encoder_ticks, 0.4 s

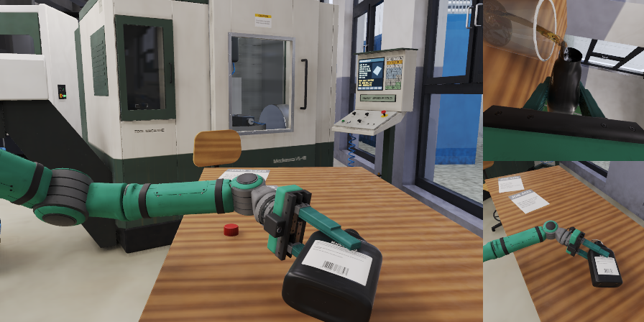R joints 38 55 66 66 58 55 -15, 101 -787 109, -83 -53 -19, -14 -12 98, 57. Camera -469 -616 373, 98 -1 -17, -1 -100 0
2479,2677,2794,2800,2708,2671,1875,57

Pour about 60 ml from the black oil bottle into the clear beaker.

2480,2676,2792,2800,2704,2671,1874,47
